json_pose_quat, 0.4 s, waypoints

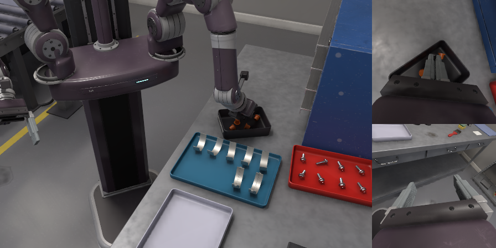R 293 -325 1022, 86 11 -50, 33 -87 38, 94. L 299 396 927, -35 59 -73, 86 51 1, 6. Camera 1119 -153 1668, -72 28 -64, 36 93 0
{"right": {"position": [0.293, -0.325, 1.022], "rotation": [0.081, 0.830, 0.245, 0.495], "gripper": 0.094}, "left": {"position": [0.299, 0.396, 0.927], "rotation": [0.320, -0.460, -0.807, -0.186], "gripper": 0.006}}

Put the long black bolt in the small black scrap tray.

{"right": {"position": [0.293, -0.325, 1.021]}, "left": {"position": [0.299, 0.396, 0.912], "rotation": [0.317, -0.461, -0.807, -0.187], "gripper": 0.000}}
